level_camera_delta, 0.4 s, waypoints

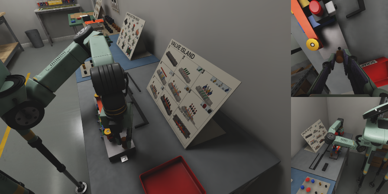R -100 430 292, 0 100 -1, 100 0 1, 22. Base. Camera 517, -4 64 77, 100 6 0

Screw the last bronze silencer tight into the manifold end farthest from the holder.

R500506512500500500498 B500500500
